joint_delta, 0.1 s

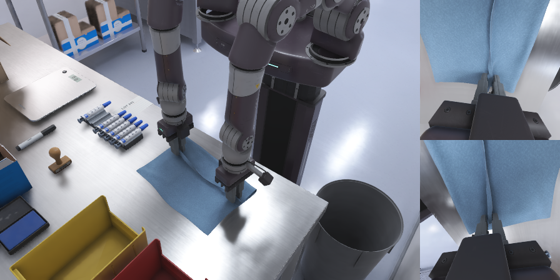R joints -17 51 28 101 -9 -1 -55, 368 -95 20, 0 0 -100, 99 -15 0, 14. L joints -8 49 34 92 -1 6 -90, 401 143 22, 0 0 -100, -99 16 0, 14. Torso joints 897. Camera 886 469 800, -55 -46 -70, -64 77 -1

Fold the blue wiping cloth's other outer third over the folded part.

R504517468515490500506500 L500504496494502507498500
